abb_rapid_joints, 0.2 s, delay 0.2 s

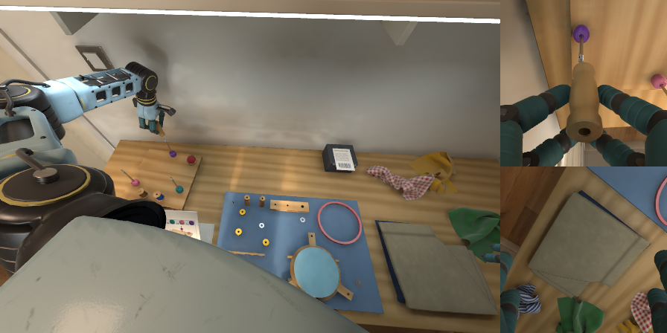R joints 86 94 -87 113 90 -88 -41, 378 -439 333, 0 0 -100, 50 87 0, 112, tips 19 -66 131, 19 66 131, -19 66 131, -19 -66 131. L joints 61 80 -80 73 76 -75 17, 400 622 215, -9 24 -97, -94 -34 0, 17, tips 18 17 131, 19 -16 131, -19 -7 131, -19 6 131. Torso joints 853. Base. Head 29 57. Camera 114 34 759, 47 26 -84, 48 -88 0
T_ROB_R: MoveAbsJ [85.9,94.3,-87.4,113.1,89.8,-88.1,-41.4], vmax, fine, tool0;
T_ROB_R: g_MoveTo 111.7;
T_ROB_R: Set_thumb [18.6,-65.9,131.1];
T_ROB_R: Set_index [18.6,65.7,131.2];
T_ROB_R: Set_middle [-18.6,65.7,131.2];
T_ROB_R: Set_ring [-18.6,-65.7,131.2];
T_ROB_L: MoveAbsJ [60.6,80.0,-79.7,72.8,75.6,-74.7,16.8], vmax, fine, tool0;
T_ROB_L: g_MoveTo 17.0;
T_ROB_L: Set_thumb [18.4,16.9,130.9];
T_ROB_L: Set_index [18.6,-16.4,130.6];
T_ROB_L: Set_middle [-18.6,-6.6,130.7];
T_ROB_L: Set_ring [-18.6,6.1,130.6];
Set_torso [852.7];
Set_base [0.0,0.0,0.0];
Set_head [28.6,57.3];

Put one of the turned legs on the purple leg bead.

T_ROB_L: MoveAbsJ [59.5,78.9,-80.1,70.3,75.6,-72.5,15.9], vmax, fine, tool0;
T_ROB_L: g_MoveTo 2.6;
T_ROB_L: Set_thumb [18.4,13.5,129.1];
T_ROB_L: Set_index [18.6,-10.9,128.7];
T_ROB_L: Set_middle [-18.6,-2.4,128.2];
T_ROB_L: Set_ring [-18.6,1.8,128.3];
Set_base [-0.1,0.0,0.0];
Set_head [28.6,57.2];
